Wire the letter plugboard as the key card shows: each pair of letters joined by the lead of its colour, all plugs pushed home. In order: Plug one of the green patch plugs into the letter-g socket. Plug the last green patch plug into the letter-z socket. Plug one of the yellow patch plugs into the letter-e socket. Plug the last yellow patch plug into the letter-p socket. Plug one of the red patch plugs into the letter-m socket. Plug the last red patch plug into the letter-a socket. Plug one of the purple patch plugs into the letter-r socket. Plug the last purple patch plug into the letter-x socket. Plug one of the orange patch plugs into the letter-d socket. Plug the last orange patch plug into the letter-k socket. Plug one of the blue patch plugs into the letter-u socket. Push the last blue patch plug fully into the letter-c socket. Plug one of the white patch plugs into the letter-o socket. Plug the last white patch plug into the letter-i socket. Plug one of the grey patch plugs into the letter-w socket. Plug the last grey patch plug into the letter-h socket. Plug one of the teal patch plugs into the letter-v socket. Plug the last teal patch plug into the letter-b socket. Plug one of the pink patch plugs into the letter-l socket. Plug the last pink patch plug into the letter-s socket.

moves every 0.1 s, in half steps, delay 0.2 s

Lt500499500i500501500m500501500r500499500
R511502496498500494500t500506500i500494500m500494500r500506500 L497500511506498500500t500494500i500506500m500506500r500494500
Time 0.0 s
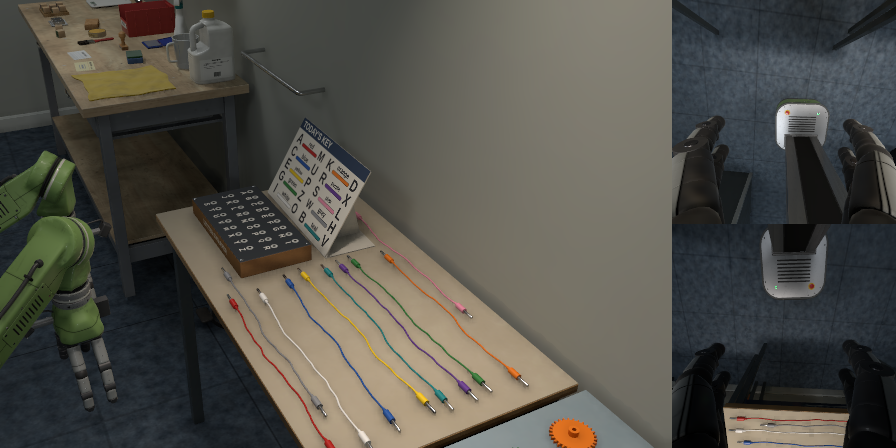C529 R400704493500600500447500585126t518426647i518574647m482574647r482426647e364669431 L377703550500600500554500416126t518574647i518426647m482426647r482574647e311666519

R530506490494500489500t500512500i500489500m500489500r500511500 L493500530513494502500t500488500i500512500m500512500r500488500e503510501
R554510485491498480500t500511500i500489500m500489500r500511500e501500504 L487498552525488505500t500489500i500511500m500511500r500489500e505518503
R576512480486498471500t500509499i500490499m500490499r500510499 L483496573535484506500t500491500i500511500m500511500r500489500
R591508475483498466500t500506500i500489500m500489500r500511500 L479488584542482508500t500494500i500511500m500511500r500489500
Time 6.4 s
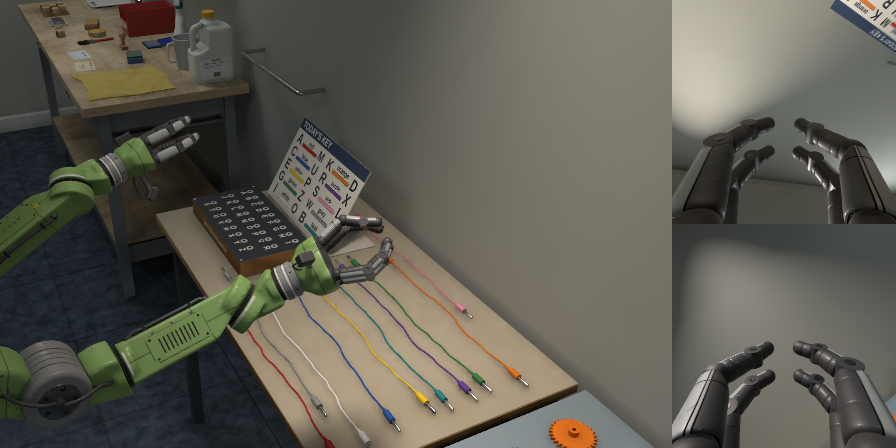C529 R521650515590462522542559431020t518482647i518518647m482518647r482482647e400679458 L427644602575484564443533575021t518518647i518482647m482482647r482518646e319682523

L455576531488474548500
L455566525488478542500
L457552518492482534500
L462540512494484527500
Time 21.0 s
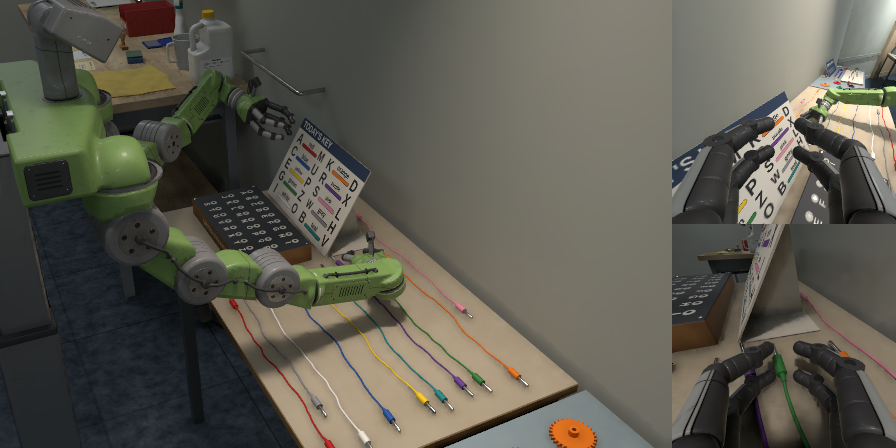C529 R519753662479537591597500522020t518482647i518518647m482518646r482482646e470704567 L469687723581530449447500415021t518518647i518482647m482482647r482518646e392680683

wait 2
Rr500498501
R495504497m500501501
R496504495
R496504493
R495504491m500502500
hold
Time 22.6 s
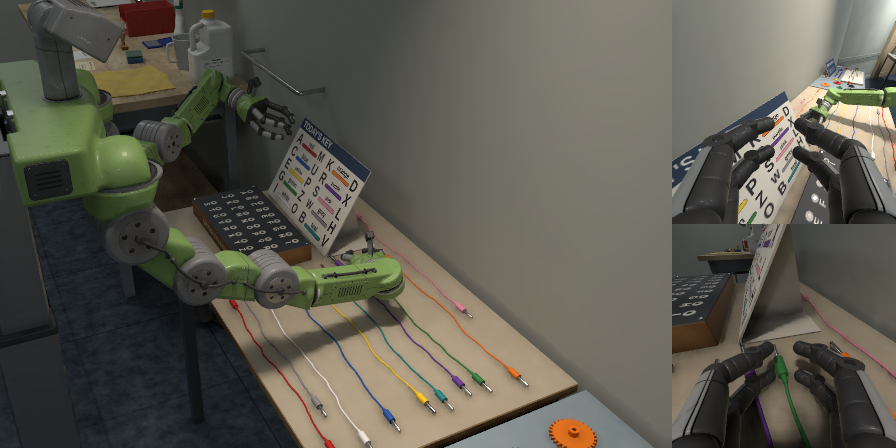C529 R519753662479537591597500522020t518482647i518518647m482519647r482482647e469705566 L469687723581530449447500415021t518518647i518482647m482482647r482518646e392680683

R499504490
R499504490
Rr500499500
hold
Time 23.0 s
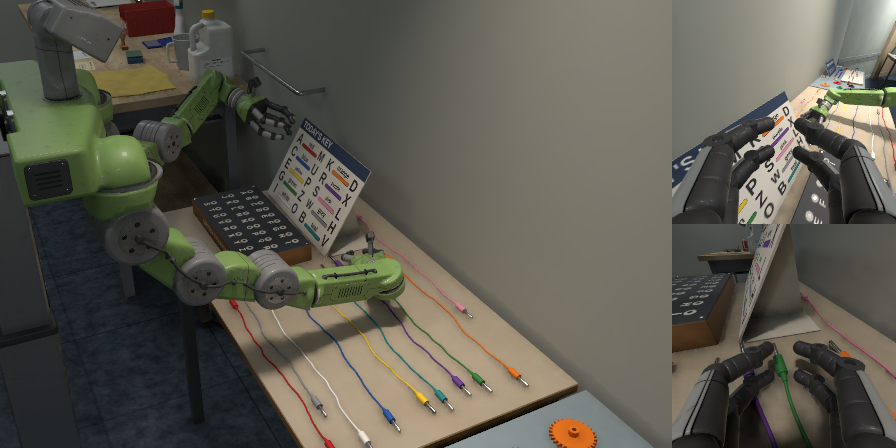C529 R519753661479537591597500522020t518482647i518518647m482519647r482480647e469705566 L469687723581530449447500415021t518518647i518482647m482482647r482518646e392680683

Rr500500501
hold
Rt500506500i500495500m500495500r500505500
Rr500506500
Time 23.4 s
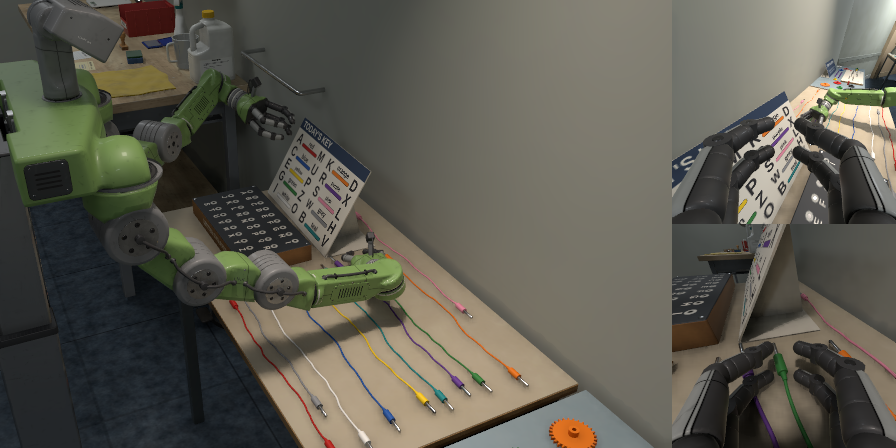C529 R519753661479537591597500522020t518482647i518518647m482519647r482480647e469705566 L469687723581530449447500415021t518518647i518482647m482482647r482518646e392680683

Rt500506500i500495500m500495500r500507499
Rt500506500i500495500m500495500r500507499
Rt500506500i500495500m500495500r500508499
Rt500506500i500495500m500495500r500508499
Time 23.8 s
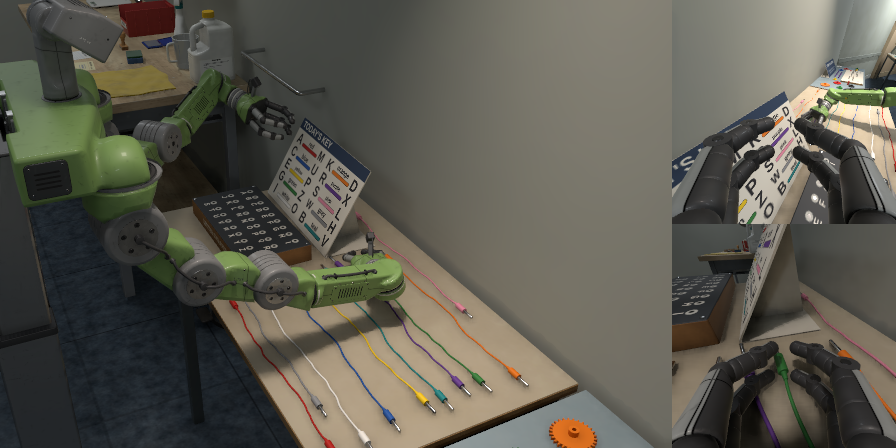C529 R519752661479537591597500522009t518488647i518513647m482514647r482481648e469705566 L469687723581530449447500415021t518518647i518482647m482482647r482518646e392680683

Rt500506500i500495500m500494500r500508499
Rt500506500i500495500m500494500r500509499
Rt500505499i500494499m500499499r500506498
Ri500493499m500501499r500504498
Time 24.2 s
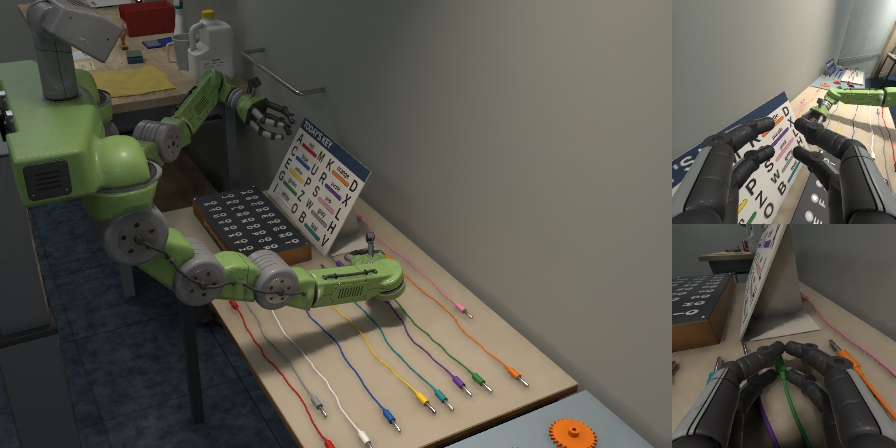C529 R519752660479537591597500522000t518495648i518509647m482508647r482484648e469705566 L469687723581530449447500415021t518518647i518482647m482482647r482518646e392680683

Ri500492498r500503498
Rt500504498i500495497m500498499r500506498
Rt500509495i500488494m500490496r500513495
Rt500515493i500481490m500483493r500521492
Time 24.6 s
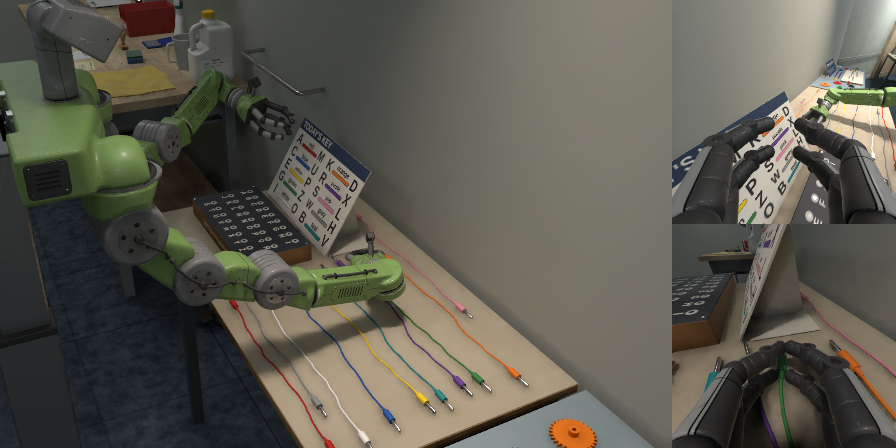C529 R519752661479537591597500522000t518496648i518508648m482508646r482485648e469705566 L469687723581530449447500415021t518518647i518482647m482482647r482518646e392680683

Rt500518490i500475486m500480489r500525488
Rt500517491i500475487
hold
hold
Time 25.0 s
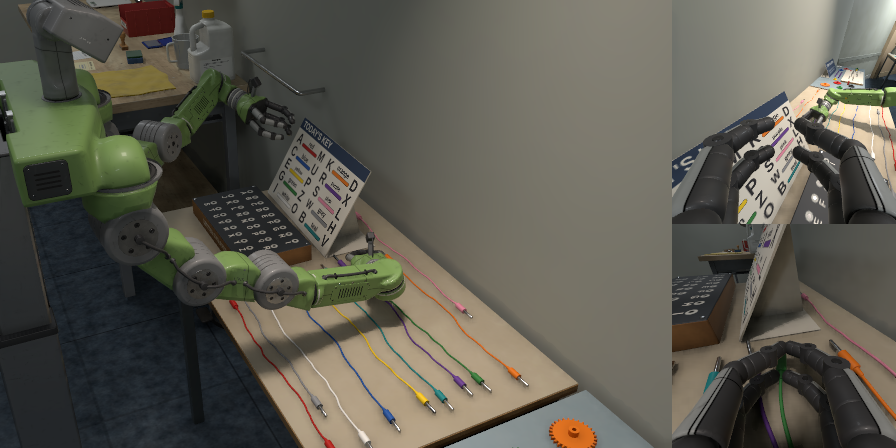C529 R519753661479537591597500522000t518498647i518508647m482505646r482487647e469705566 L469687723581530449447500415021t518518647i518482647m482482647r482518646e392680683

hold
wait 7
R498492494496496499500
R498478494491492497500
R495460491483484493500r500523489
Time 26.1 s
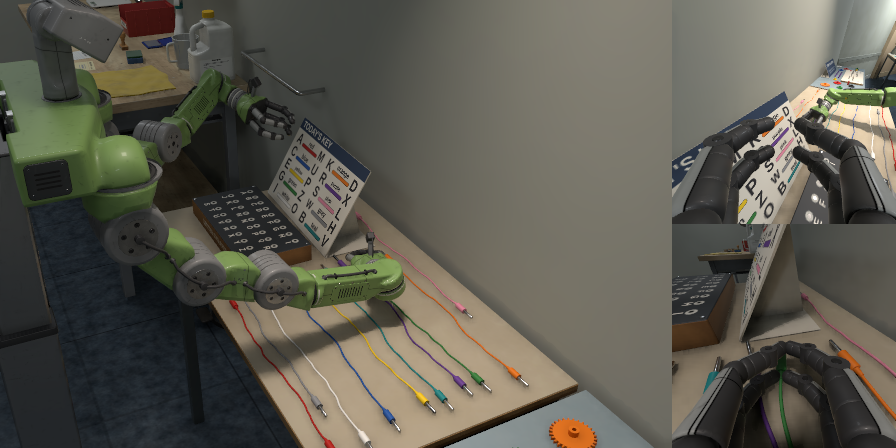C529 R519752660478539589597501524000t518498647i518508647m482505646r482488647e469705566 L469687723581530449447500415021t518518647i518482647m482482647r482518646e392680683

R489450485474478490500
R482446476464472486500
R474452472459468484500
R469456474458468480500
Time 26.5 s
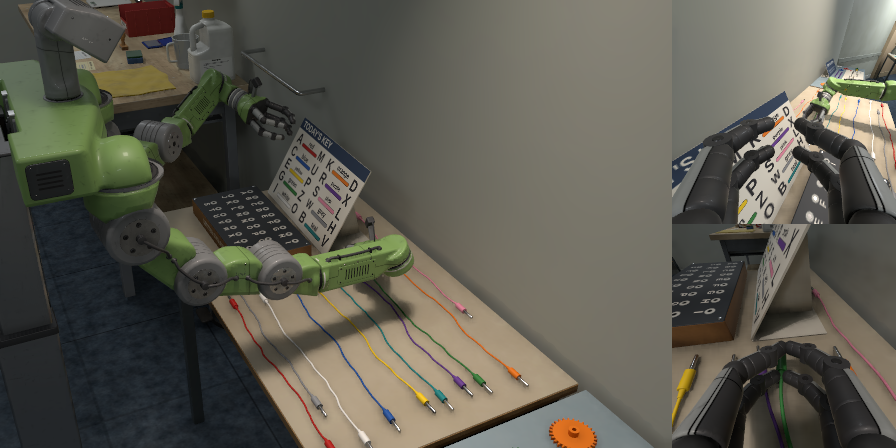C529 R517744657469555577593499538000t518498647i518508647m482505646r482488647e471698568 L469687723581530449447500415021t518518647i518482647m482482647r482518646e392680683

R466462479459466477500
R461464483461464475500e492454540
R455464489462464474500
R449464497466464471500
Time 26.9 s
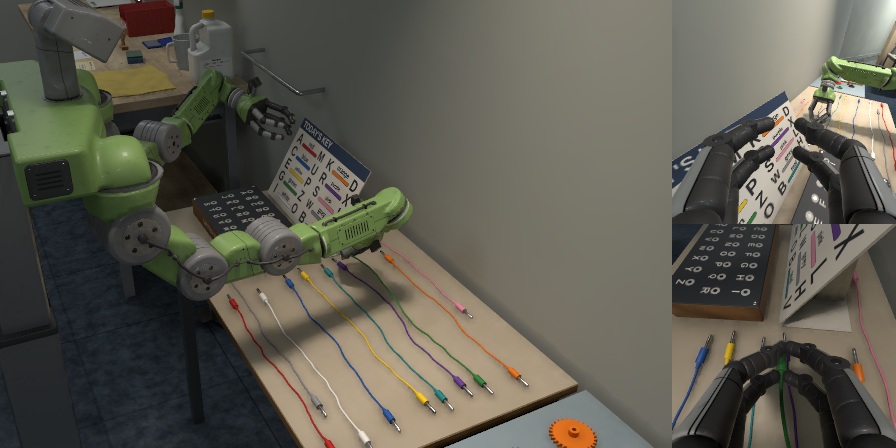C529 R510737653465580549581499559000t518498647i518508647m482505646r482488647e470688575 L469687723581530449447500415021t518518647i518482647m482482647r482518646e392680683

R444464503469462470500
R441466512471460467500
R438464522473460467500
R433462534477460467500
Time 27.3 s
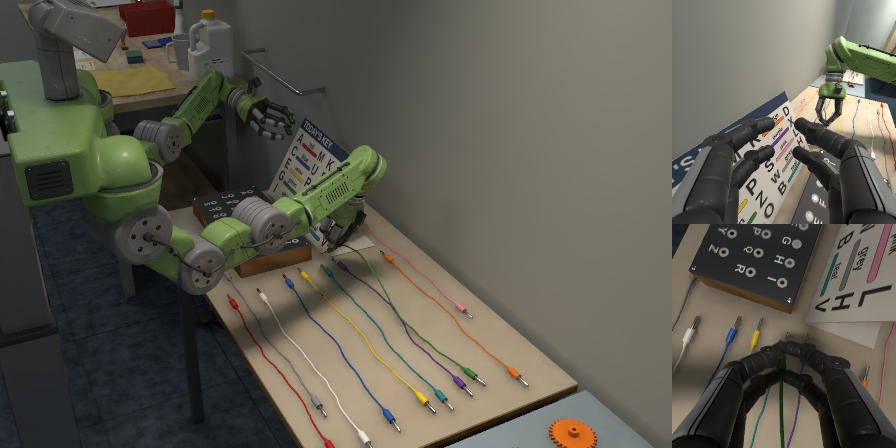C529 R499730653475595521561499579000t518498647i518508647m482505646r482488647e462681584 L469687723581530449447500415021t518518647i518482647m482482647r482518646e392680683

R430462543481458468500
R427460555485456467500
R424460566490454468500
R427462574493454471500
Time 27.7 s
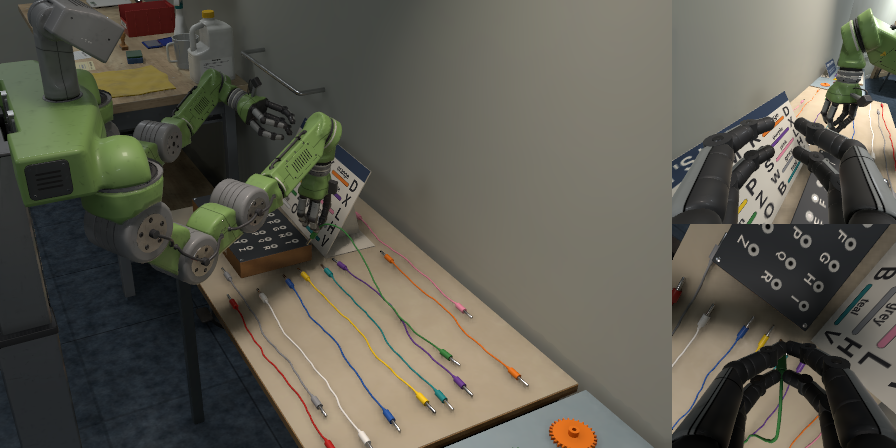C529 R486723662496600502534499594000t518498647i518508647m482505646r482488647e450676595 L469687723581530449447500415021t518518647i518482647m482482647r482518646e392680683

R431466579495454472500
R435476579499454471500
R443488577504454472500
R457502558504458473500
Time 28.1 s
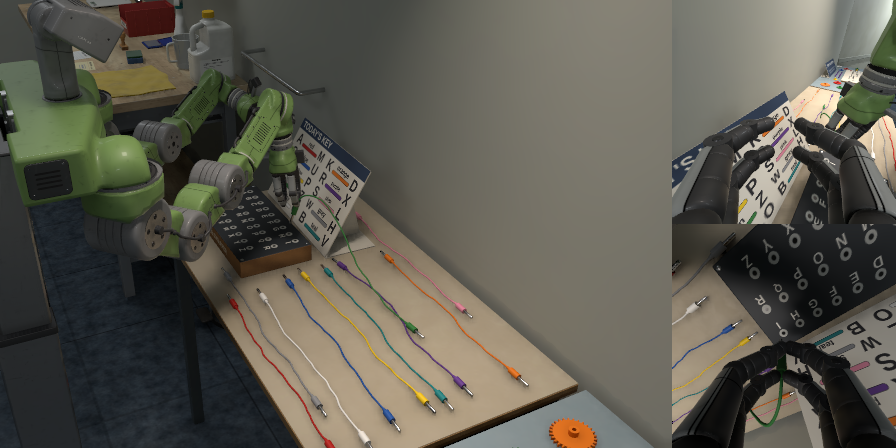C529 R471716680518598500499500600000t518498647i518508647m482505646r482488647e437671608 L469687723581530449447500415021t518518647i518482647m482482647r482518646e392680683

R474514536505466477500
R486522517507476481500
R495520504507484487500
R499510496504492492500
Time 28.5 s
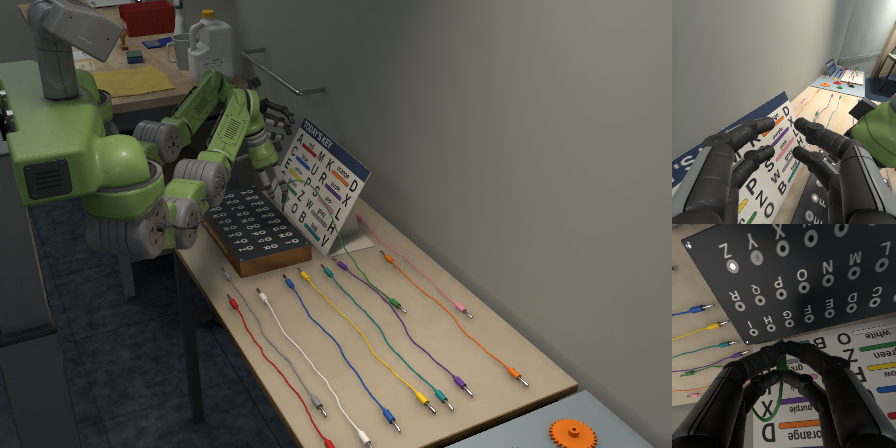C529 R465718690533594508474501597000t518498647i518508647m482505646r482488647e429676610 L469687723581530449447500415021t518518647i518482647m482482647r482518646e392680683

hold
hold
hold
hold
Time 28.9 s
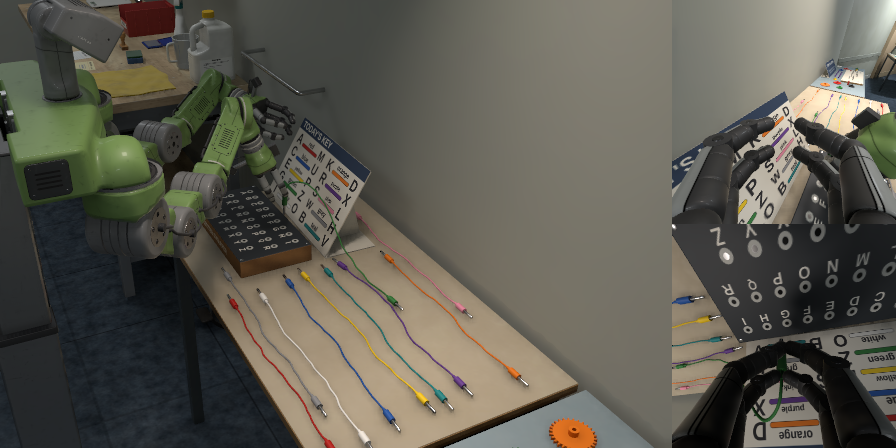C529 R465720690536593511471500596000t518498647i518508647m482505646r482488647e428680609 L469687723581530449447500415021t518518647i518482647m482482647r482518646e392680683

R499498496
hold
Rt500507495i500488494
Rt500495499i500504500m500488494r500514494
hold
Rt500494499i500504499
Rt500493500i500504499
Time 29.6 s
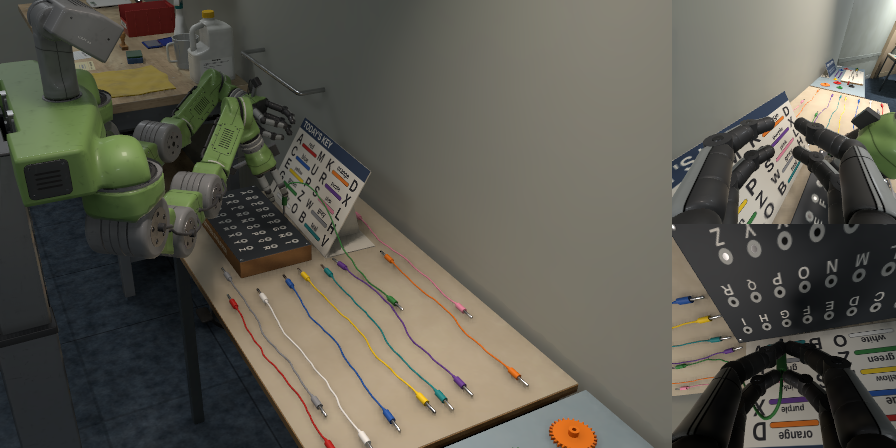C529 R465720690536593511471500596000t518494646i518509647m482506646r482488647e428680609 L469687723581530449447500415021t518518647i518482647m482482647r482518646e392680683

Rt500493501i500504500m500487494
Rm500490495r500510496
hold
hold
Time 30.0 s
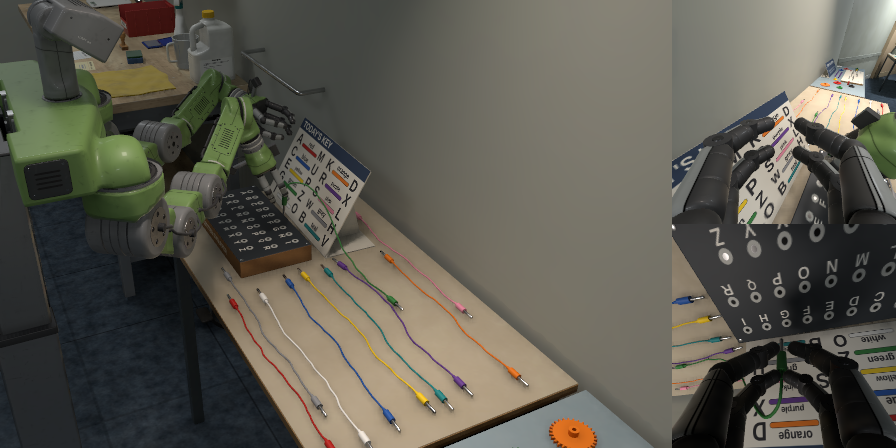C529 R465720690536593511471500596011t518486646i518514647m482506646r482488647e428680609 L469687723581530449447500415021t518518647i518482647m482482647r482518646e392680683

hold
R494514500503500495500
R488532502505500490500
R486538502505500490500
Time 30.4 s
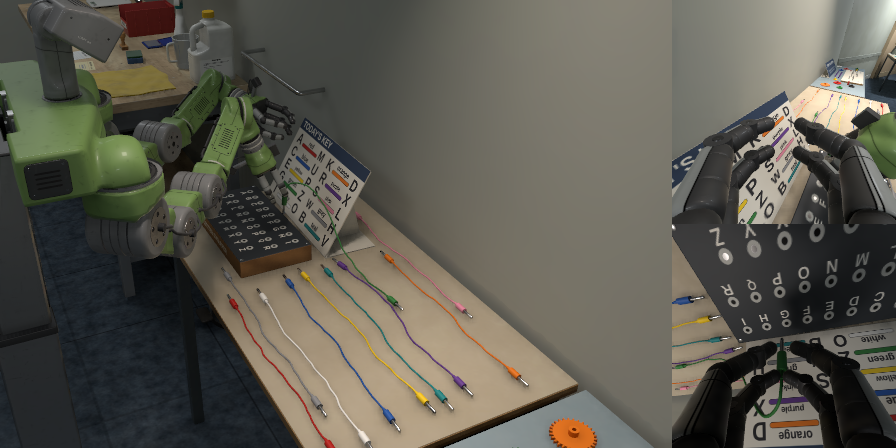C529 R465720690536592511471500596013t518485647i518515647m482506646r482488647e427681609 L469687723581530449447500415021t518518647i518482647m482482647r482518646e392680683

R489534504505500490500
R492528502
R497524497
R499516496
